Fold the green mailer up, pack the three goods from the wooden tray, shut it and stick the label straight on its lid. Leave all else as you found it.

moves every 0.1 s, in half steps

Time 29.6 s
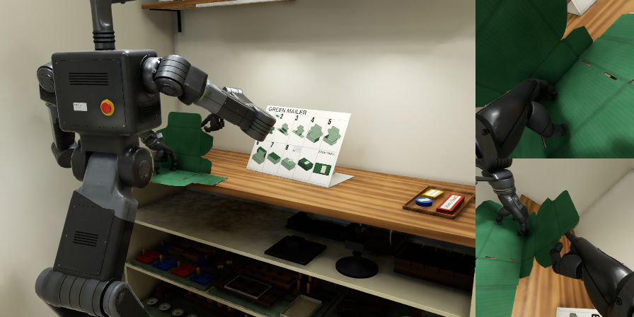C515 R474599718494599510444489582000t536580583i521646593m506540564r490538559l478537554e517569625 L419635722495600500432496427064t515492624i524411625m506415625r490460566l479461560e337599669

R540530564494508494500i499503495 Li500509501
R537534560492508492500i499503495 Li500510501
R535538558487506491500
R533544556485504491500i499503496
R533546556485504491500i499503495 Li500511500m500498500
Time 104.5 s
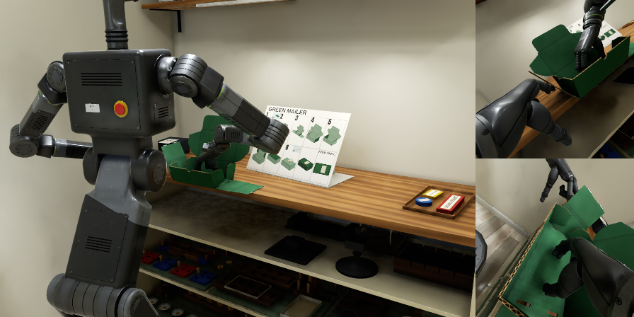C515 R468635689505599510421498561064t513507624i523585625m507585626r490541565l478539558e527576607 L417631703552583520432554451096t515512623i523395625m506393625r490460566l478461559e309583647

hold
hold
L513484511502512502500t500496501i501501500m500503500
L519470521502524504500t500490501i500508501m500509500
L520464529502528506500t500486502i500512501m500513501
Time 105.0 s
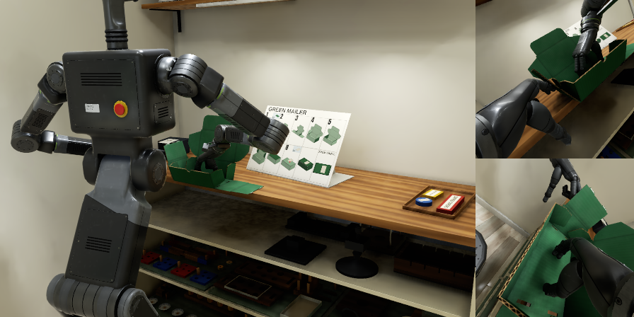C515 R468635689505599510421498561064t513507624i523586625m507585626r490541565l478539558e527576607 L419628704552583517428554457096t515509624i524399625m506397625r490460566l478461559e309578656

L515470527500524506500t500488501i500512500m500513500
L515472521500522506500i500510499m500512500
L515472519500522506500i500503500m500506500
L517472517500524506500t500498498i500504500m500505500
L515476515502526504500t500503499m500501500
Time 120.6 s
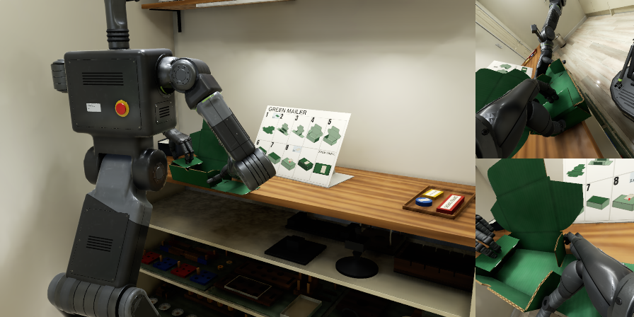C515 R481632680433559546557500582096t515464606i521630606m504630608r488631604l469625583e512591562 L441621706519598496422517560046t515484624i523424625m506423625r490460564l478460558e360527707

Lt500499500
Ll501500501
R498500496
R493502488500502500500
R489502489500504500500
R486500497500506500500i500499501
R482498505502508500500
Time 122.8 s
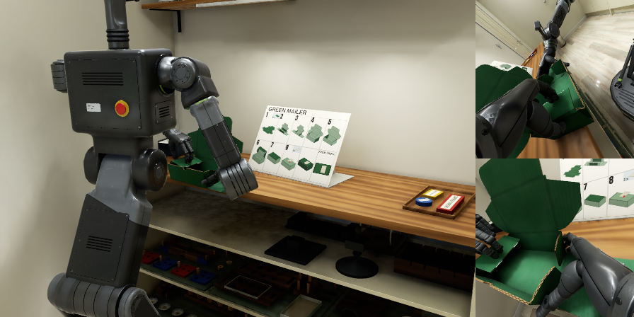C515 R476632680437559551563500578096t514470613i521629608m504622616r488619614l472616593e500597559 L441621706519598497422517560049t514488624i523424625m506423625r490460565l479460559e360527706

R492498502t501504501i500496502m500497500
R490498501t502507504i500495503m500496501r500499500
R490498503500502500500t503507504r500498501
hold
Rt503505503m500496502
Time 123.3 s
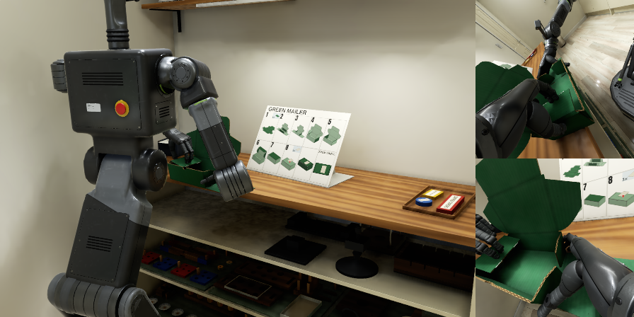C515 R476632680438559552564500577096t513471612i520626610m504620616r488619614l472617592e497598559 L441621707519598497422517560051t514490624i523424625m506423625r490460565l479460559e360527706

hold
hold
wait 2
Rt504509505i500495503m500495501
Rt504513507i500494504m500493502
R494498500i500493504
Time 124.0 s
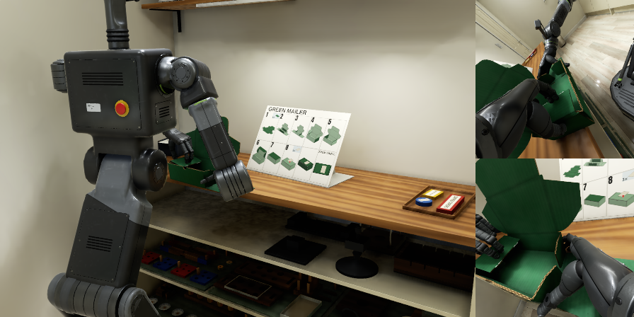C515 R475632680438559552564500577096t514474615i520623611m504619617r488619614l472617592e497598559 L441621707519598497422517560052t513491624i523424625m506423625r490460565l479460559e360527706

Rt503512506m500492502
R496500502t503511505i500494503m500491503r500499501
Rt502511505i500494504m501489504r500498502
R498498500r500497502
Rt502513505i501495503
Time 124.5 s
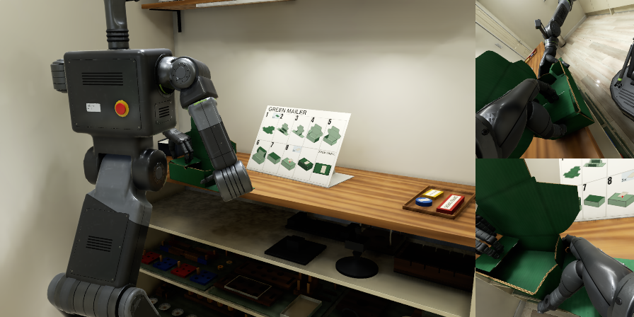C515 R475632680438559552565500576096t513477617i520618615m504617618r488617616l472617592e497598558 L441621707519598497422517560053t513492624i523424625m506423625r490460565l479460559e360527706

Rt502514505i501495503m500489504r500497502
Rm500488504
Rm500487504r500497502
R496498502t502514505i500495503m500487504r500497502
Rm500487504r500494502
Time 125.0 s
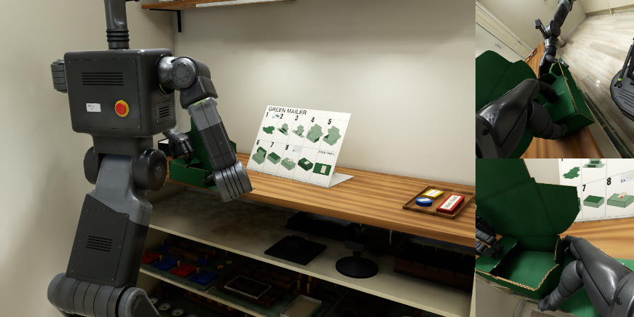C515 R476632680439559553565499576096t513480618i520617616m504616620r488614618l472617592e497598558 L441621707518598497422517560053t514492624i523424625m506423625r490460565l479460559e360527707

hold
Rt502514505i501495503m500486504r499494502
Rt503515505r499497501
hold
Rt500512504m501489503r499498501
Rt500504502i500498501m500496501r500499500 L500502496500504500500
Rt500499500i500501500m500501500r500501500 L500502498e502506500
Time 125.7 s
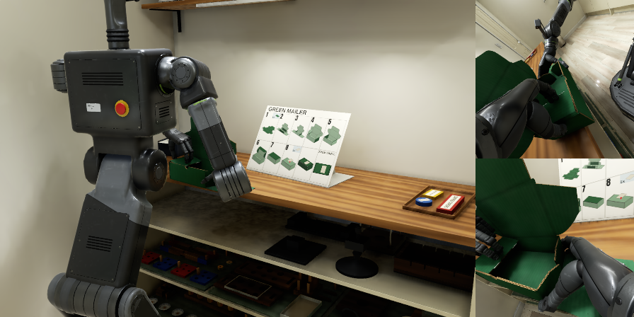C515 R476631680439559553565499576096t512479618i520617617m503615621r488611619l472617592e496598558 L441621707518598497422516561053t514492624i523424625m506423625r490460565l479460559e360527707

Rt500499500i500502499m500501499r500502499l500501499 L498502498500506502500e500512500
R494500498t501499499i500502498m500502498r500503498l499502498 L498502498502506502500e500508500
Rt503498499l500501499 L498504500502506502500e504506500
Rt500499499 L498504500502506502500
Ri501500500l501498502
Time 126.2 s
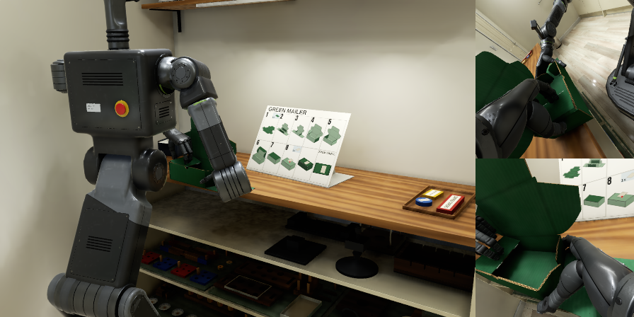C515 R475632680439559553565500576096t514476617i519621614m503618619r488614617l471619591e496598558 L440621707516599498425514565049t515488624i523424625m506423625r490460565l479460559e360528706

Rt499500499
Rl500498502
hold
Ri500499500
L498500500502500502500
Rr499499501 L494502502504500506500
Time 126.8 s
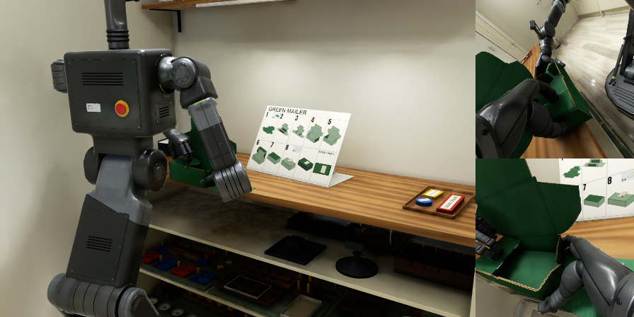C515 R475632680438559552565500576096t513477616i520620614m503618619r488614617l472616593e496598558 L440621707516599498425513565049t515487624i523424625m506423625r490460565l479460559e361528707

L492504504506500508500e502494500
Ri501499501 L490504505509500510500e500494500
L492502504506500508500
hold
Rt500501501i500499501r500499500
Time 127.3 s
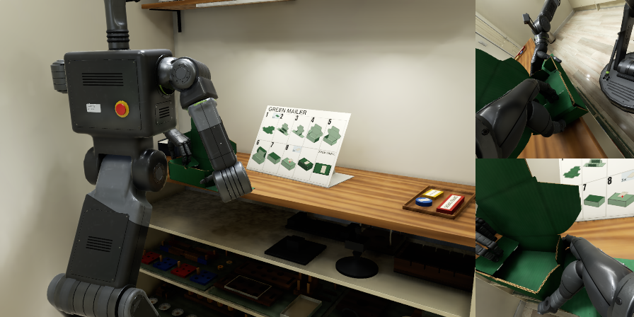C515 R475632680438559552565500576096t513476616i520620614m503618619r488614617l472616593e496598558 L438622708510599503425506566046t515484624i523424625m506423625r490460565l479460559e362526707

Lt500502500i501496500m500497500
hold
Rt498499499i500500499m500501499r500501499l500501499
R498498498 Li500499500
Rt498499499i500501499
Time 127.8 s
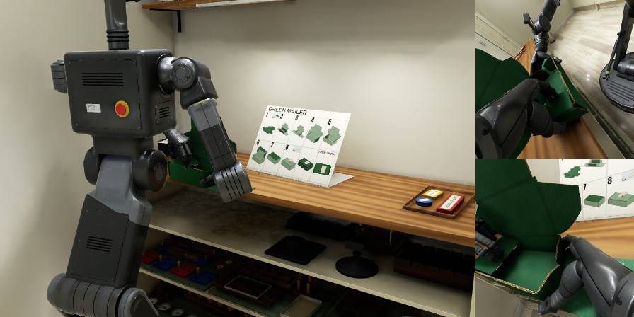C515 R475632680438559552565500576096t512475615i520621613m503619618r488615616l472617592e497598558 L438622708510599503425506566051t515486624i524420625m506420625r490460565l479460559e362526707

R498498498t500499499
Rt501499499
hold
Rt501499499
hold
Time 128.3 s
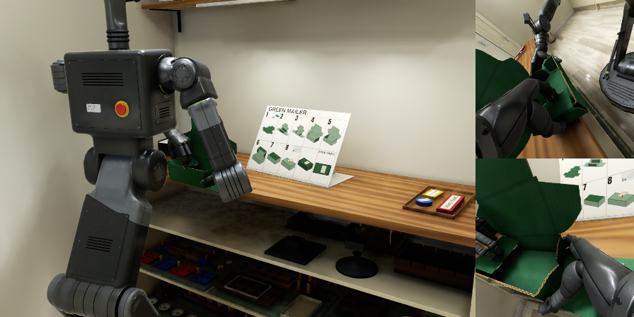C515 R475632680438559552565500576096t512476615i520622613m503619618r488615616l472617592e496598558 L438622708510599503425506566051t515486624i524420625m506420625r490460565l479460559e362526707

Rt501498499
hold
Rt501498499 Lt500494500i500506500m500504500
L498502500502500502500t501484498i499511499m500509498r500500499l500500499
Rt502500499 L496506500504500504500t502473495i499516498m500514497r500500497l500500497e504498500
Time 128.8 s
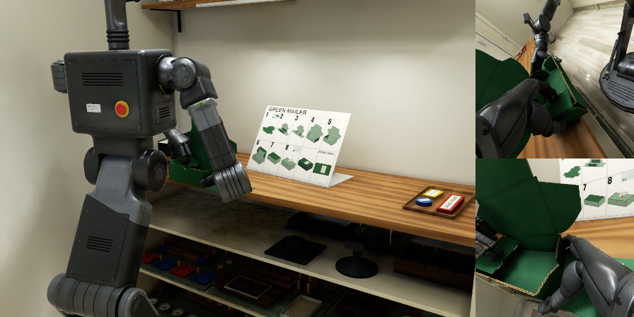C515 R475632680438559552565500576096t512476615i520622613m503620618r488615616l472617592e496598558 L438623709509600503425505566043t515482624i524424625m506424625r490460565l479460559e362526707

Rt502500500 L496508500506500506500t502476495e504500500
Ri500499501 L496508502506500506500t502481495i499512497m500509498r500500497e502502500
Rt502498499 L496510502t501482495i499511497m499509498r500500497l500500498e502506500
L494512502t501483495i499511497m499509498l500499498e498514500
Ri500498501 L492514502t501483494i499509498m500507498r500499498l500499498
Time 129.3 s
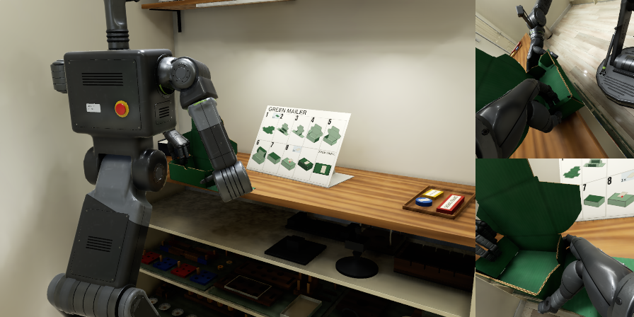C515 R475632679438559552565500576096t513478616i519623612m503620617r488616616l472617592e497598558 L436625710506600507425500566011t515464621i523439623m506439622r490460560l479460555e362527707

Rt502499499 L492514504t502483494i499509498m500507498r500499498l500499498
Rt502499500 L490516505t502483494i499509498m500507498l500499498
Rt502499500i501497502 L490518507t502483494i499511497m500509497r500499498
Rr501500501 L490518505t502482493i499512496m499511496
Rt502501500m500499501 L492518504t502481493i498513496m499512496l500500499
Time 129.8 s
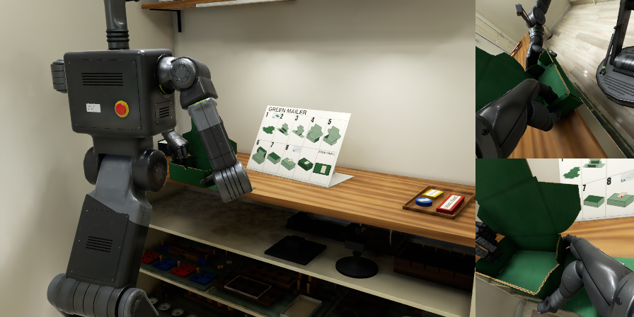C515 R475631679438559553565500576096t514477615i520622613m503620617r488616616l472617592e496598558 L436626711507600507425501566005t515460621i523441623m506441622r490458557l478458552e361528707

Lt502480492i498514496r499499499e498520500
Ri500497501m500499501r500499500 L492518504t504478490i498512496m500511497
Rt501501500 L492520504500500502500
Rt500501500m500498500
hold
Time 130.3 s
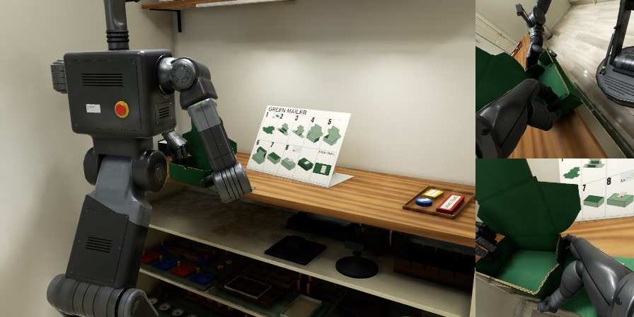C515 R475631679438559553565500576096t515478616i520622613m503620618r489616616l472617592e496598558 L435626711507600507425501566003t515460621i523441624m506441623r489458557l478459551e360529706

Rt500501500
Rt500502501i499498502
Rr500498500 L494514502
L494506502
Ri500496502 L494502504
hold
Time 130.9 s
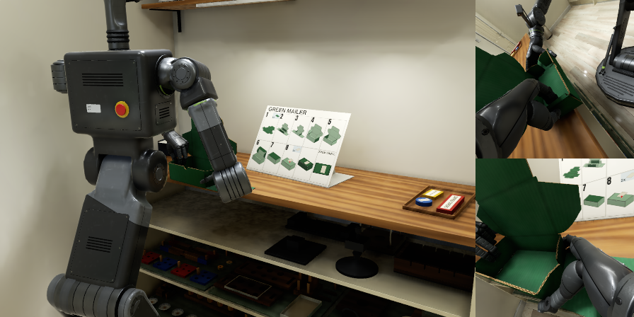C515 R475632679438559552565500576096t514478616i519622613m503620618r488615616l472617592e496598558 L435625711506600507425500566003t515459621i523441624m506441623r489458557l478459551e360529706

Rm501498501 L494504502
Rt500503501i500497501
Rr499500501
Rt500504501
L496502500
Rt500504501
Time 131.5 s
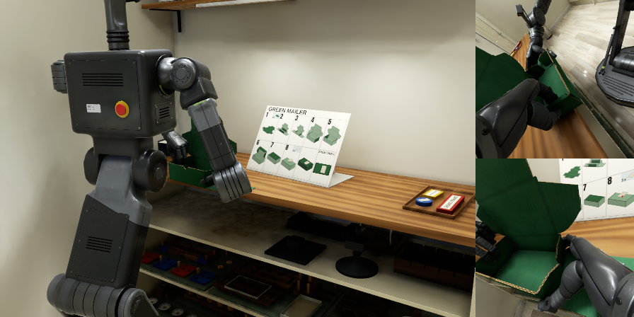C515 R475632680438559552565500576096t514480616i519621613m504620618r488616616l472617592e496598558 L435625711506600507425500566003t515459621i523441624m506441623r489458557l478459551e360529706

hold
Rm499498501
Rt500504502 L496500500
Ri500498502m499497501
Lt503476489i498515495m499514494r500499499
hold
Rm500497500
hold
Rt500506502r500499500
Ri501497501 L498506500498500498500t503481492i499513495m500511495
L498516502494500492500t502486494i499510496m500509496
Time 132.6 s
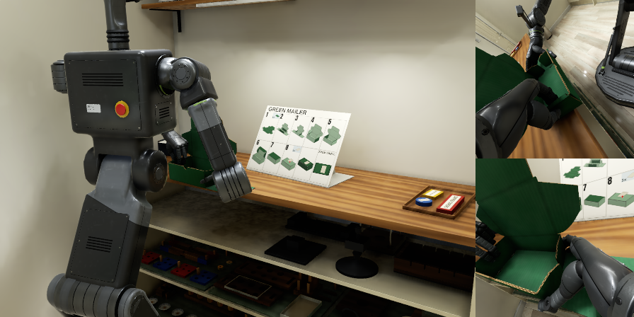C515 R475632680438559552565500576096t514480616i519622613m504620617r488615616l472617592e496598558 L435625711507600506425501566003t515460622i523442625m505442624r490457556l478459551e359529706

Rm499497501r499499500 L496526504489500489500t502488496i499508497m500507497
L494534504487498489500t501491497i499507498m500506498
Rt499506502 L494536504489498491500t501492498i500505499m500504499
L496532502t501493498
Rt499507502m500496501r499500500 L494532502498500498500t501493498m500504499
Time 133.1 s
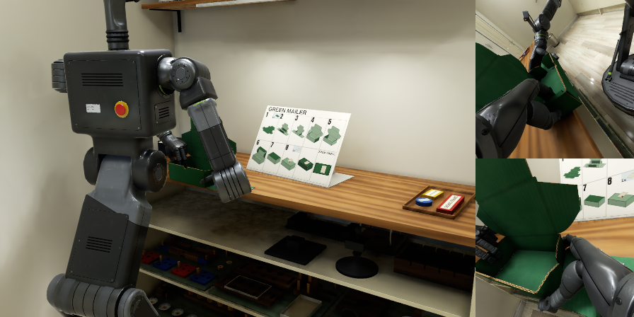C515 R475631680438559553565500576096t514480616i520622613m503620617r488615616l472617592e496598558 L435628711515599498425513565005t515461622i523442625m506442624r489456556l478459551e356538705

L494538502498500500500t501493498i499504499m500503499
L494538502t501493498
Lt501493498
L492538500
Rt498504501i500498501
Lt500493498i500503499
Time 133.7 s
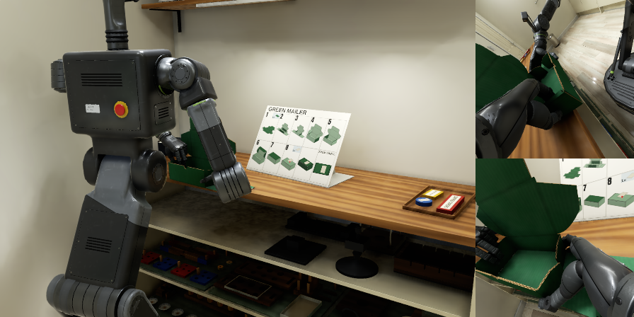C515 R475631679438559553565500576096t514482617i520621613m503620617r488616616l472617592e496599558 L436629711518598500426514566006t516463623i523443625m506442624r490456555l478459551e356539705

Rt498500499i499500500m499497500r499502499l500502498 L492536500t500495498i500502499m500501499
Rt499500499i501502499m500500498r499508495 L494530500496498508500t500498500i500501500m500501500
Rt500499499i501503498m500501497r499509494 L494520498501498512500t500501500i500499500m500499500
Ri502503498 L496512496503498516500t500501500i500498500m500498500
Rt502499500i501503499m500501499r500502499 L500504494505500516500t500502500i500498500m500498500
R500498502i500501500 L502496494505500514500t500502500i499498500m500498500r500500501
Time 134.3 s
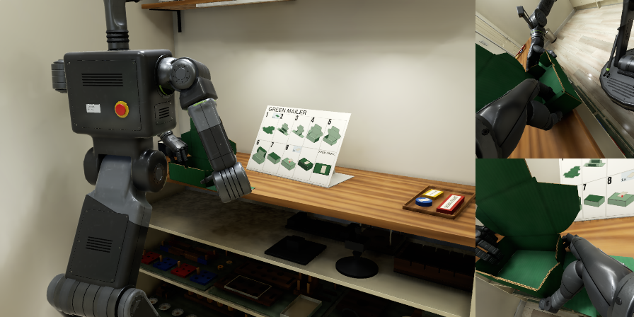C515 R475632680438559552565500576096t513482616i521625611m503622614r487625610l471619590e496599558 L435629711511599504425506566010t515465623i524441625m506440624r490456555l478459551e358535706

R498498500t503499500i500498502r500499501 L504488494507500512500t500504500i499496500m500496500
Rt503500500i500496503m501500500 L504486496t500503500
L502490498t501502500
Rm501501500 Lt501500499
Rm500501500
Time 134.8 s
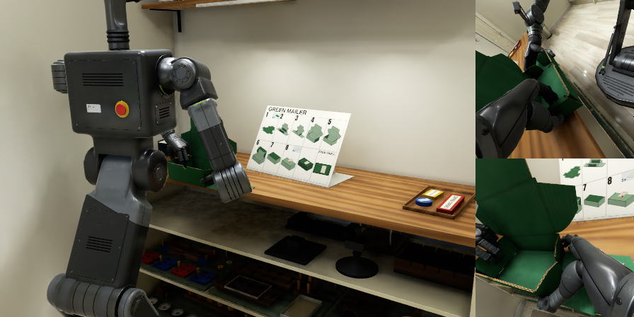C515 R475632680438559552565500576096t517481616i521624612m504623614r487624611l471619590e496598558 L436627710506600507425500566020t516471624i523436625m506436624r490457555l478459551e361530706

Ri500497502 Lt500498499i500501499
hold
Ri500496502 Lt499503501i501499500m500500501r500503511l501502508
L498498500i501498500m500502501
Rt499500499i500496502 L496498500498498498500
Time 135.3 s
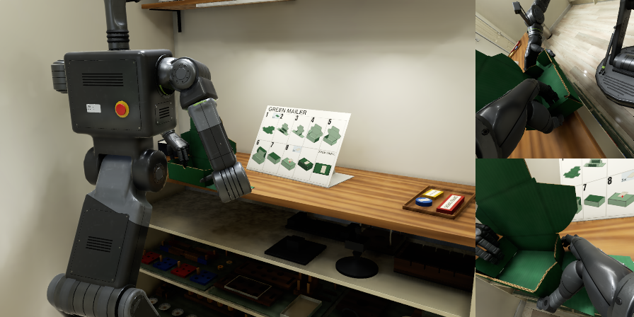C515 R475632680438559552565500576096t517481616i521623613m504623614r487624611l471619590e496599558 L436627711506600507425500566022t516473624i523435625m506436624r490459561l478460555e361530706

L494500502t500495499i500502500m500501500r500500502
L492500502498498498500t501481495i499509498m500507497r500500498l501500499
L494498502498498496500t503469489i498515496m499513494r500500497l501500497
L496498502t503471488i498515495m499515493r500500497
Rt503499499 L498498500496498496500t503476489i498512496m499512495r500500497l501500497
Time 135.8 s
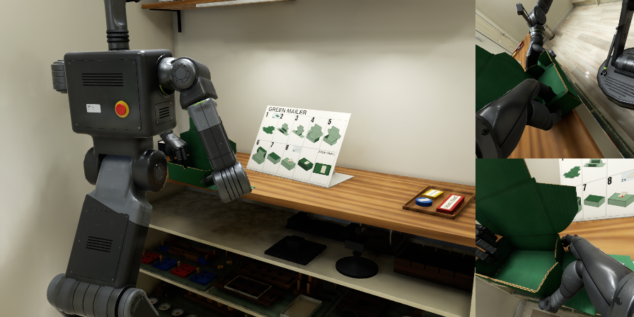C515 R475632680438559552565500576096t514482616i521623613m504623614r487624611l471619590e496598558 L434627711508600505424503565004t516461621i523442623m506442623r490459563l479461557e358532706

Ri500496502 L498498500i498512496m500512495r500500497
Rt504499499 L498498500t503477490l500500498
Lt503476489i498513495m500514494r500499497l500500498
Rt505499499 Lt503475489i498514495m499514494l500500498
Lt503474488r500499497l500499498
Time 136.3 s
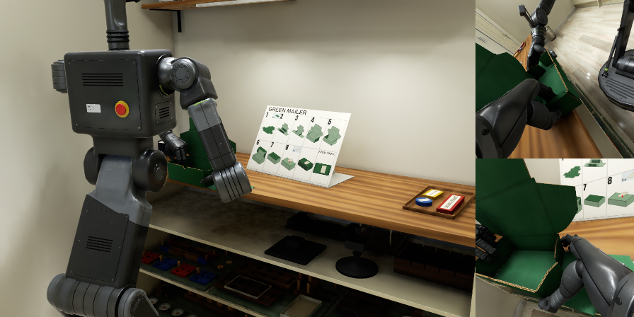C515 R475632680438559552565500576096t516482616i521623613m504623614r487624611l471619590e496598558 L434627711509600503423505564003t516461622i523443624m507443624r490459559l479460553e357532706

hold
L500504500498500496500t502478490i498512495m499512494r500499498l500499499
L498516500493500490500t501481492i499510496m499510495l500499499
L496524500491500488500t501484494i499509497m499509496l500499499
L496530500494500492500t500485495i499507498m498508497r500499499
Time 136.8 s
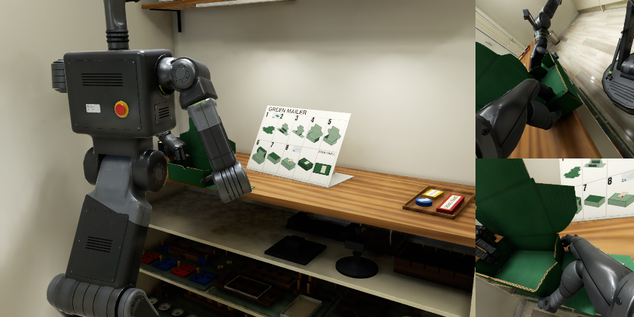C515 R475631679438559552565500576096t516482616i521623613m504623614r487624611l471619590e496598558 L434628712515599500424511564003t516461622i524443624m507443624r490458557l478459551e355537705

L496536500496500498500t501486495m499507497
Rt504498500i500496503 L496540500t502486495i499506498
L496540500498500502500t502486495
L496540500496500502500i499505498
Rt498494498 Lt501486495m499505498
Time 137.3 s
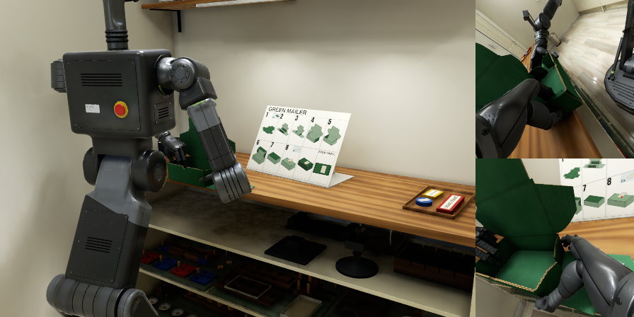C515 R475631679438559553565499576096t520480616i521623613m504623614r487624611l471619590e496598558 L435629712518598500425514564005t516463623i523444624m506444623r490456555l478458551e355539705

Rt496492498i499495502 L494540500t501486495
hold
Rt499495498 L494538500496498506500t501488496i499503499
L494528500499498510500t501490497i499502499m500503499
L492518500501498514500t500491497
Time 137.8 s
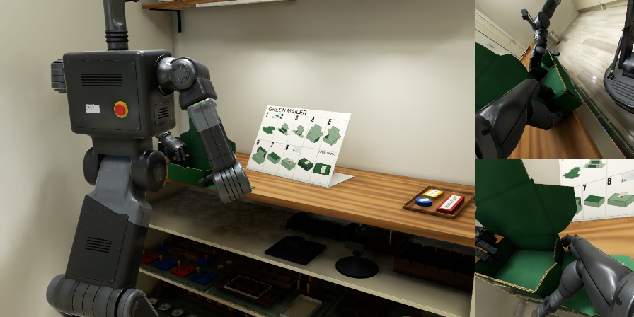C515 R475631679438559553565500576096t515471613i521622614m504623614r487624611l471619590e496599558 L435629712516599501424511564005t516463623i523443624m506443624r490456555l478458551e355538705

L492506498503500516500t500492498i500502499m500502499
L492498498505500514500t500493498i500502499
Ri500499501 L494496498503498510500t501495499
R498498500i500503499 Lm500503499
Ri501504498 L498496498500500502500
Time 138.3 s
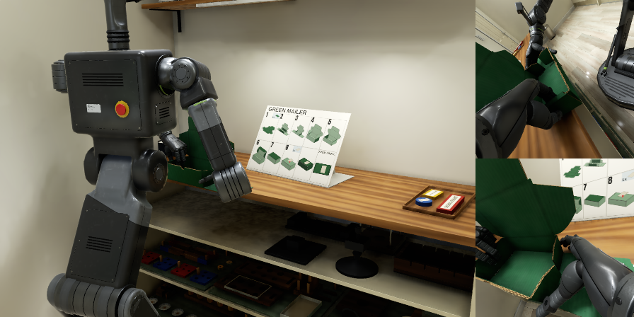C515 R475632680438559552565500576096t515471613i521621615m504623614r487624611l471619590e496599558 L433629712508600504423504564006t515464623i523443624m506443624r490457556l478459551e357533706

Li500502500
hold
hold
Lt501491497i499504499m500505499
L498498500t502480492i498509496m499509496r500500501l501500501
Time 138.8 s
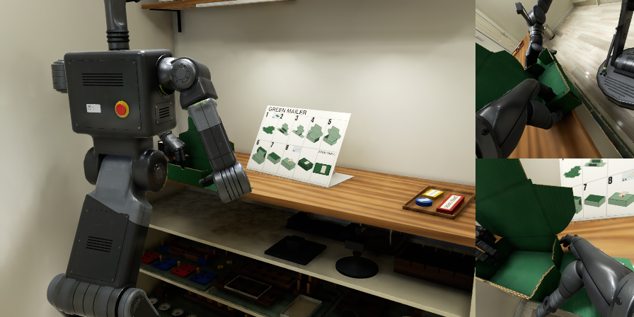C515 R475632680438559552565500576096t515471613i521623613m504623614r487624611l471619590e496599558 L433628712508600504423503564006t516464624i523443625m506443624r490457556l478459551e357533706

L498498500502500502500t504470485i497515494m499514493
Lt504470485m499514493
L500498498502500502500t504470485i498514494m499514493r499500499l500500499
L498498498502500502500
L498498500502500502500
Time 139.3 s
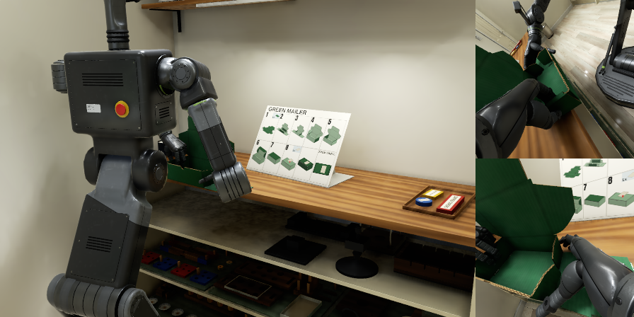C515 R475632680438559552565500576096t515471613i521623613m504623614r487624611l471619590e496598558 L433628712506600506424501564003t515462623i523444624m503444624r490457556l478459551e358531706

L498498500502500502500
hold
hold
L494508500496498494500t504472487i498513495m502512494
L492516502491496488500t503476489i498511495m502510495
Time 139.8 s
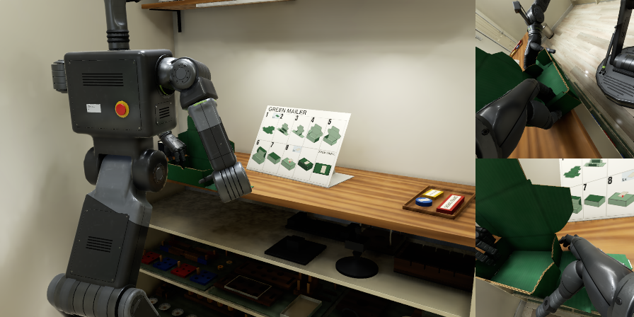C515 R475632680438559552565500576096t515471613i521623613m504623614r487624611l471619590e496598558 L433629712508600505423503564003t515462623i523444624m504444624r489457556l478459551e357532706

L490520503491496490500t502479491i498509496m502509496
L490524501494498494500t502482493i498508497m501508497
L490530501496500496500t502483493i499507497m500507497
L490536499496500498500t502485494i500506498
L490536499t501485495
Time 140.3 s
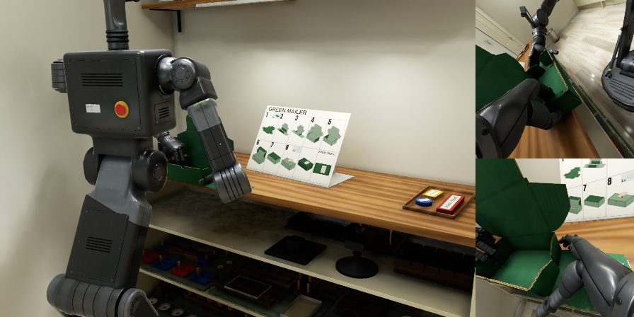C515 R475631679438559553565499576096t515471613i521623613m504623614r487624611l471620590e496598558 L433629712514599502423510563004t516463623i523444624m506444624r489456555l478459551e354537705

Lt501486495
Li499505499m500506498
Lt501486495m500505498
hold
R496500508 L490530499t501486496
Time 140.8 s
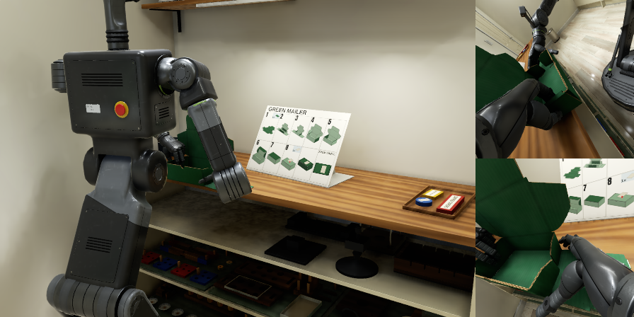C515 R475631679438559552564499576096t515471613i521623613m504623614r487624611l471620590e496598558 L433629712515599503423510563005t516464623i523444625m506444624r489456555l478459551e354537705

R491500515500498500500 L492520498498498506500
R485498519500496500500 L494510498501498510500
R483496521i500499500 L496498498503498510500
R485496515498496500500 L496494498502498508500
hold
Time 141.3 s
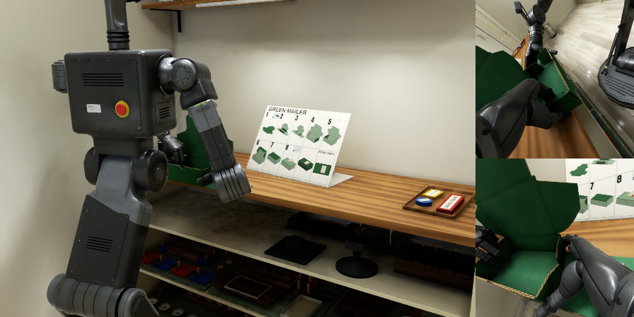C515 R472631683437559550562500578096t514470613i521623613m504623614r487624611l471619590e496600561 L432629712508600505422503562005t515464624i523444625m506444624r489457556l478459551e355533706

Rt501500500i500499501
hold
Rt502500500
Rt501500500i501500500m500498502r500498502l500498502 Lt501489497i499503499m500504499
Rt501506503i500497502m500498501r500494504l501495504 L504496496t500496499i500501500m500501500
L504494496500500502500t500501500i500499500m500499500
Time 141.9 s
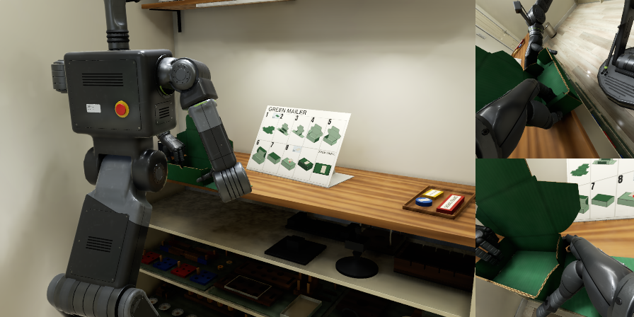C515 R472631683437559550562500578096t514472613i521623613m504622615r487620614l472616593e496600562 L432629712508600505422503562006t515465624i523444625m506444624r489457556l478459551e356532706

Ri500496502l500497503 L504492496502500504500i500498500m500498500
L504492496t500500499m500497500
Ri501497502 L504492496502502502500t500500499i500497500m500497500
Rt500502501i501497502m500499500r500499501 L502494496502500502500t500501499i500496500m500496500
Ri501496502l500499501 L502496498502500502500i500496500
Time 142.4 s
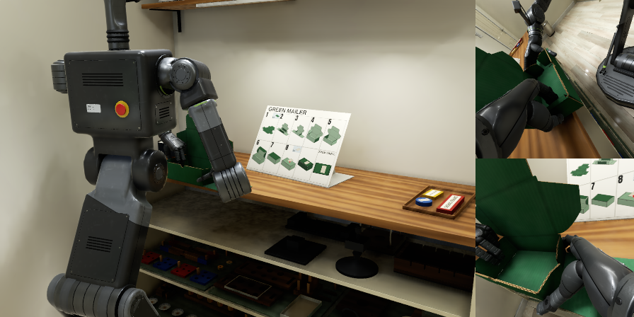C515 R472631683437559550562500578096t515475615i521621614m504621615r487617615l472614595e496600562 L433627711506600507422500562018t515471624i523439625m506439624r489457556l478459551e357530706

Rt500503501i501495502m500498501r500498501 Lt500499499
Rt500504502i500495503l500498501 Lt500498499
Rt500505502 Lt500497499
Rt500503502i501498502l500499501 Lt500496499i500500499
Rt500501501m500500501r500499501 Lm500501499
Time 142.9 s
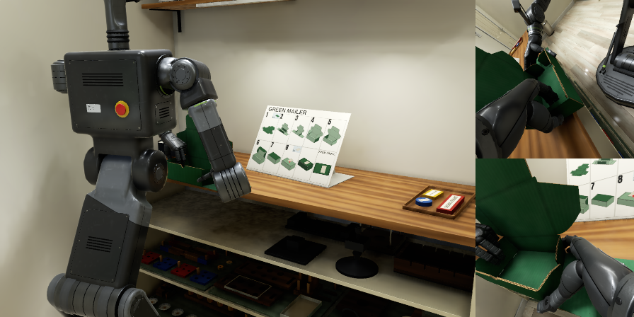C515 R472631683437559550562500578096t514477616i521620615m504619616r487616616l472613596e496600562 L433627711505600507422500562020t515472624i523437625m506438625r489457556l478459551e358530706

Rt500499500
Ri500499501 Li500499500m500500501r501503510l501502509
Rt499501500i499500500m500500499r500501499l500500499 Lt500493499i500502500m500502500r501503509l501502507
Rt498500500i500501499m500501498r500502498l500502499 Lt501488497i500505499m500504499r500501504l501501503
Rt499499499i500501499m500502498r500503498l500503497 Lt501487497i499505499m499505498r500500497l501500498
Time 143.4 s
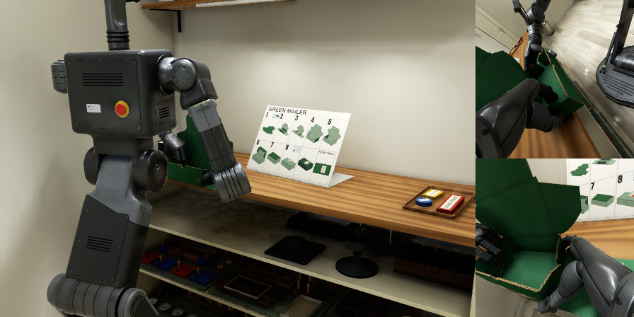C515 R472631683437559550562500578096t513477616i520622614m504620616r487616615l473613596e496600562 L433627712505600507422500562015t516469624i524439624m506439624r490460563l479461557e358530706

R498498500t499497498i501502498m500503497r500503498 Lt501490497r500500497
Rt500497498i501502498m500503497r500503498l500503497 Lt500494499i500501500m500502500r500500497l500499498
Rt500497498m500501499 Lt499498500i500499501m500500501r500500497l500500498
Rt503497498i501501499 Lt499500500m500499501r500499498l500499498
Lt499501500i500498500m500499500r500498499
